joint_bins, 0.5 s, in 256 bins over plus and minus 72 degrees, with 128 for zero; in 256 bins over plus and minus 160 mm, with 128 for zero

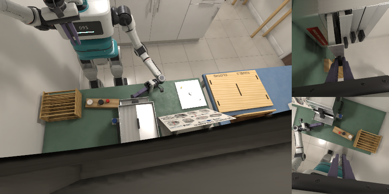R joints 145 18 -91 93 -40 98 -108, 302 -19 501, 8 4 -100, 15 -99 -3, 12. L joints 3 19 21 75 108 -87 -6, 471 250 103, 46 -89 2, -2 1 100, 14. Torso joints 371. Base. Camera 868 191 1056, -37 14 -92, 17 98 8

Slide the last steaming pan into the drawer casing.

128 128 128 128 128 128 128 24 136 129 125 120 126 128 126 14 128 128 128 128
